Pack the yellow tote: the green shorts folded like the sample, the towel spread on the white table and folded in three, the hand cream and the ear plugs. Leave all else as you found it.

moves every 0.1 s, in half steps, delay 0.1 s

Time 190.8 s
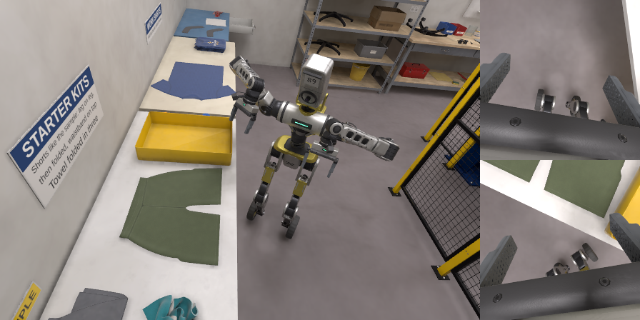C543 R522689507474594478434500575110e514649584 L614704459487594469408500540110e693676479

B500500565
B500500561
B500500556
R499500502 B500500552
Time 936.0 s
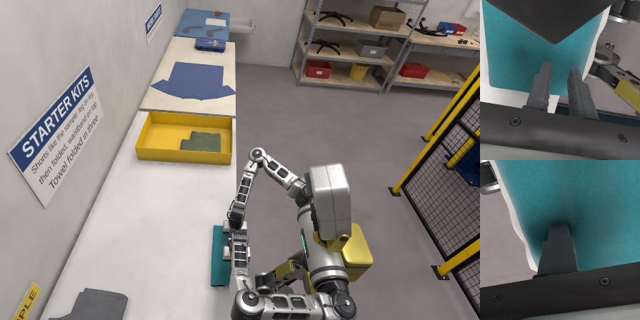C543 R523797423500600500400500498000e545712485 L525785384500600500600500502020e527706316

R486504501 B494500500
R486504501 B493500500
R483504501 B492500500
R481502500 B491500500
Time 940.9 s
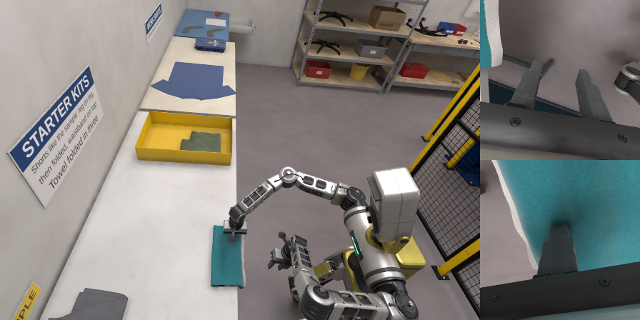C543 R523797423500600500400500498000e580718462 L568787384469595500595531502040e578702321

L472510499500500535500
L472510499501502536507e502500532
L474512500501502536500e502500534
L474512500500500535510e501510536
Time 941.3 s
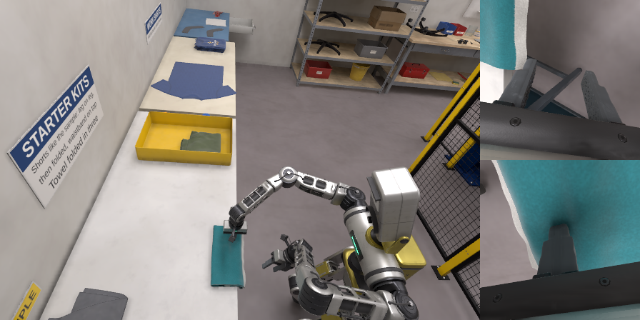C543 R523797423500600500400500498000e580718462 L562790384445584500584555501054e578702327

L472514499499500537500
L472516499500500538509
L476516501501500536500e499544532
L476516501501500536506e496556518
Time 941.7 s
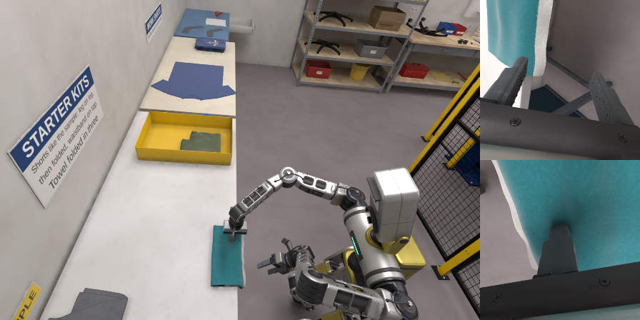C543 R523797423500600500400500498000e580719462 L556793384425566500566575501073e578708334

L477516500500500535500e497566512
L477516500501500533500
L478516501500500531500e503566507
L477512500500500531500e504566498
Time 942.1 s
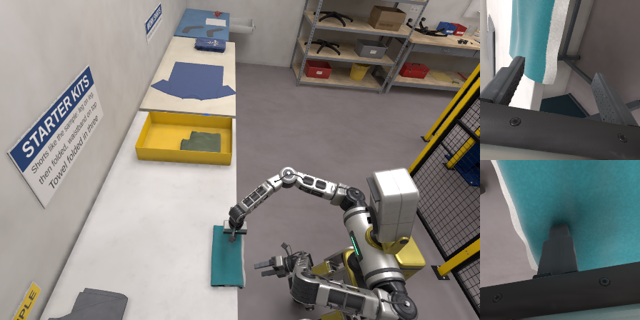C543 R523797423500600500400500498000e580718462 L551796384411545500545589501079e578721337

L478512498499500528500e507564497
L478510501500500526504e508556498
L481510500500500523500e509552496
L482508498499500521497e509542494
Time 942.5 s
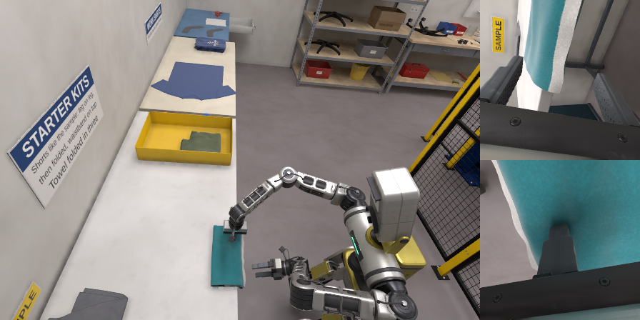C543 R523797423500600500400500498000e580718462 L547798384404527499527596501083e580734336

L488504500500500512500e506528494
Le501508498
hold
hold
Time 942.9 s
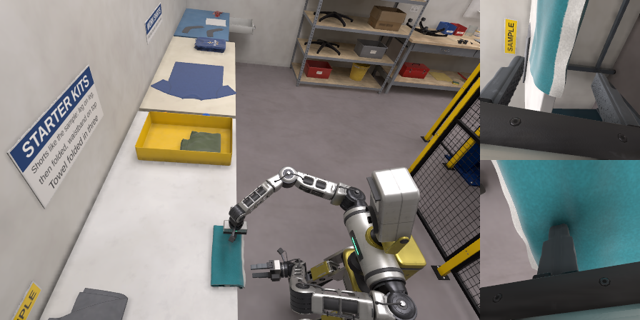C543 R523797423500600500400500498000e580719462 L545799384402522499522598501080e580737336

hold
hold
L477502500e499506486
L453502500e500512474
L443502498499502502500e500514474
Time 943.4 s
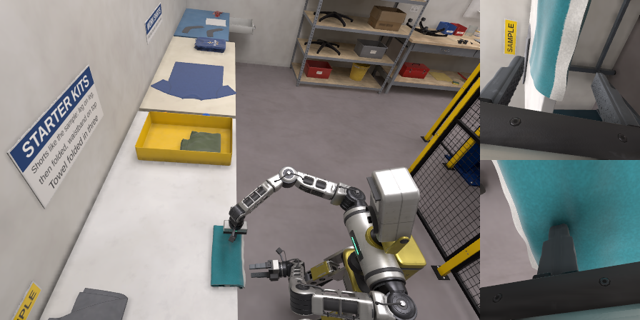C543 R523797423500600500400500498000e580718462 L541799384402522499522598501080e580738333

L448502501501502503490e502516478
L460500501501500503500e503516483
L472498499500500504480e503514488
L487500499e502512492
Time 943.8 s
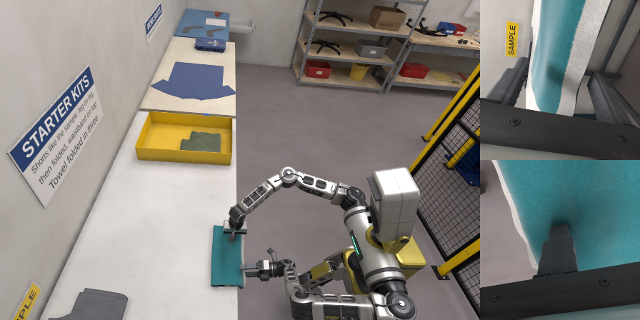C543 R523797423500600500400500498000e580718462 L532799384402519499519598501055e581742329

L496498500500500500485e502510489
L499496502e502508489
L500498500500500500490e502508489
L500498500502500501490
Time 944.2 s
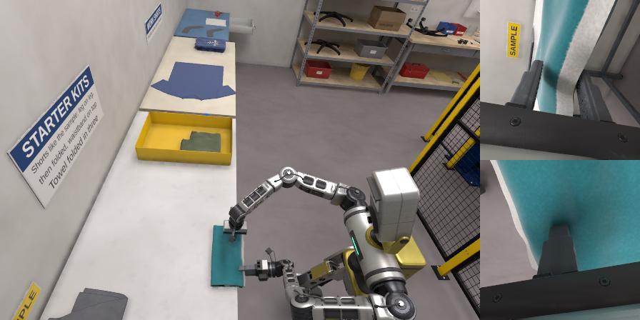C543 R523797423500600500400500498000e580718462 L531798384402519499519598501030e581743327

L500498500500500500495
hold
hold
hold
L500500500502500501490
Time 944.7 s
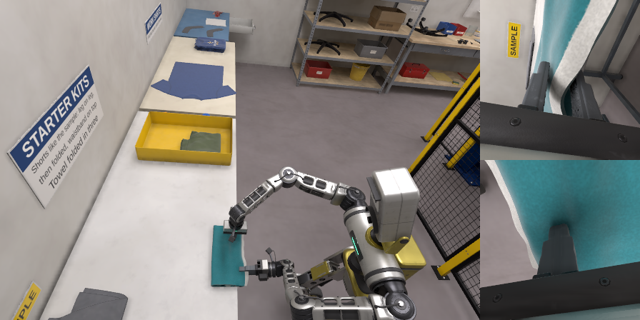C543 R523797423500600500400500498000e580718462 L531798384402519499519598501026e581744327

L500498500500500500490
L498500499500500500494
hold
hold
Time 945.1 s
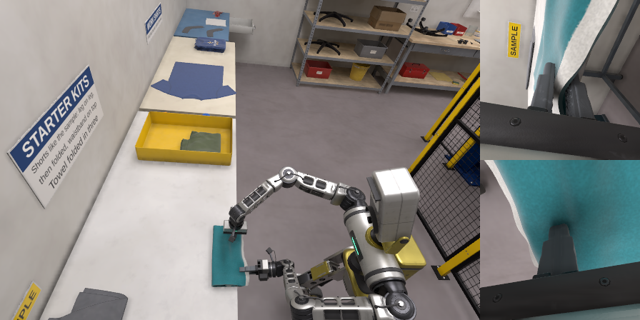C543 R523797423500600500400500498000e580718462 L531798384402519499519598501013e581744327

hold
L497500501500500500494
L497500501500500500494
L497500501500500500495
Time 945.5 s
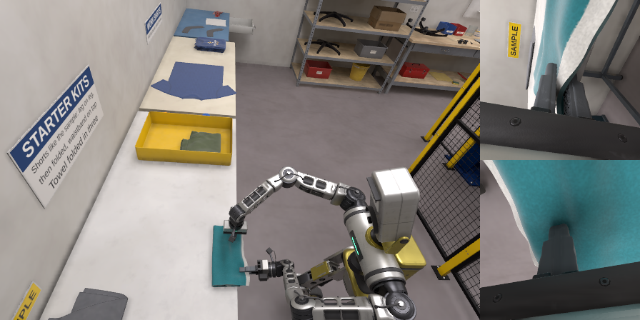C543 R523797423500600500400500498000e580718462 L531798384402519499519598501010e581743327

L497500501500500500495
L498500499500500500495
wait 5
R503482499501500503514
R504462500500500507508
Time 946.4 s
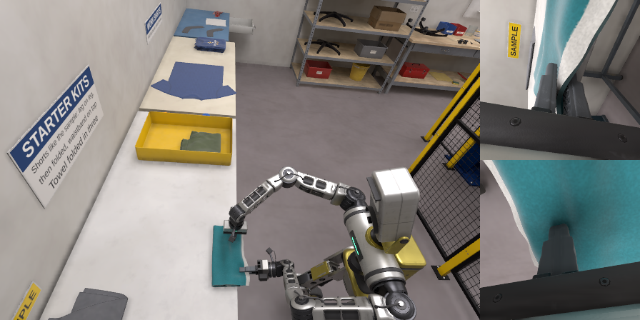C543 R524797423500600500400500498000e580718462 L531798384402519500519598501009e581743327

R507454500498500511500
R512460500499502513509
R516468500500502519500
R521472501501500524519
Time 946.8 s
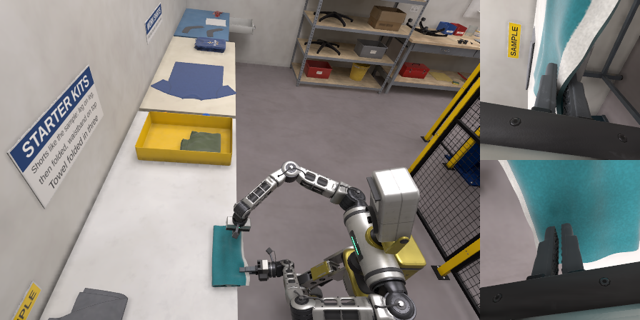C543 R526788423491600500400491499015e584712469 L531798384402519500519598501009e581743327

R528476501501500529500e530468542
R535478500500500531512
R538482500499500532500
R538488500500500535509
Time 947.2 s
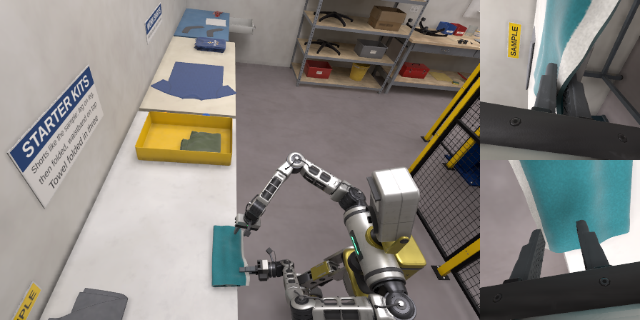C543 R532783423469595500405469499039e591706479 L531798384402519500519598501009e581743327

R536494499500500535500
R533500499501500536508
R532508501501500536500
R532514498501500536508
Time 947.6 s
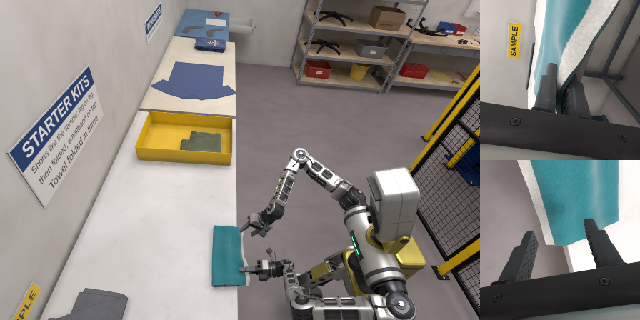C543 R540782423445584500416445498056e596709486 L531798384402519500519598501009e581743327

R531518500501500536500
R526520500500500535507
R520522498500500535500 L499500502
R515522498501498536508
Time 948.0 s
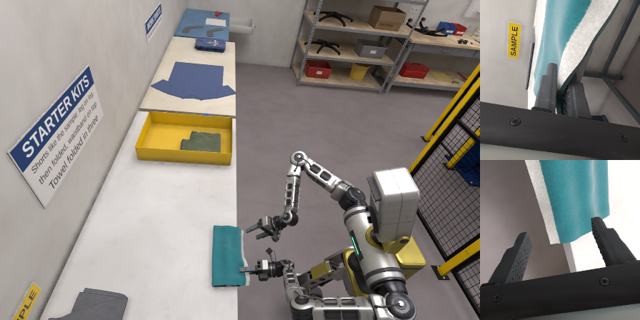C543 R546786423426567500433426499071e597719487 L531798384402519500519598501009e581743327

R511524497500498535500e505566496
R507526497501500533506e507570497
R504530500502500532500e506568490
R503532499500500531500e506562487
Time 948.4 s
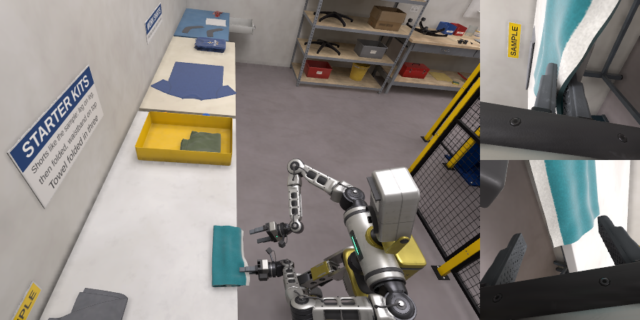C543 R548791423411546500454411499085e598733486 L531798384402519499519598501009e581743327

R498530499499500528500e504552486
R492526498500498526500
R479522499500498523500e502538485
R472520499500500519504e506538487
